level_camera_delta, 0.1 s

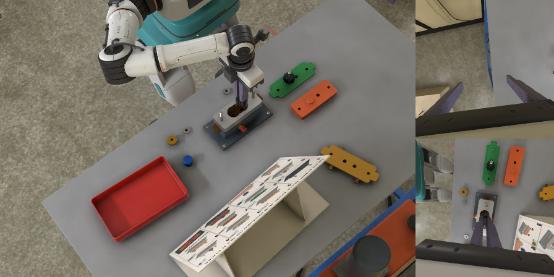R 9 1498 858, 0 100 0, 62 0 -79, 9. L 511 1503 1215, 0 100 0, -76 0 -65, 128. Base. Camera 2562, -5 90 43, 100 6 0

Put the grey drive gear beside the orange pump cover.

R500474501500500500491 L500500500 B500500500
